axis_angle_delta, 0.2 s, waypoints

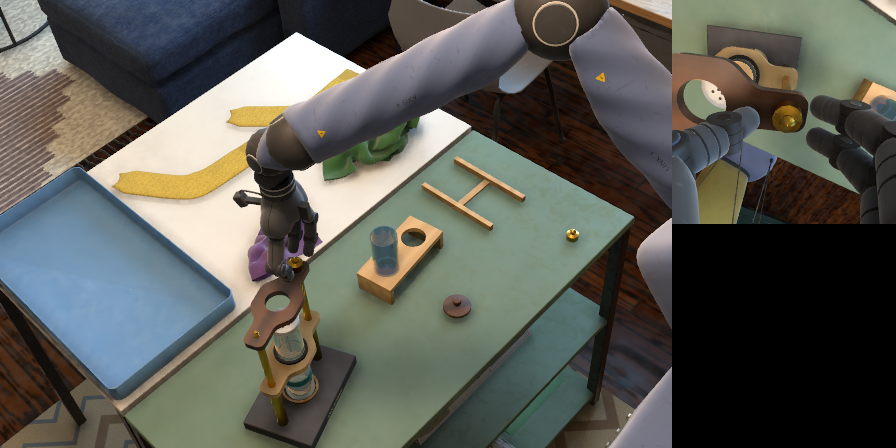R 762 194 341, 0 1 -100, 58 -82 0, 41, tips 0 -32 176, 15 31 178, -15 31 178. Camera -234 614 1576, 60 -31 -73, -56 -82 -11

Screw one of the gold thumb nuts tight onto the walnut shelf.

position: 0.0 0.0 -0.4; rotation: -0.23 0.05 -0.97 0.4; gripper: 3.1; thumb: 0.0 0.4 0.0; index: 0.0 -0.5 0.0; middle: 0.0 -0.5 0.0
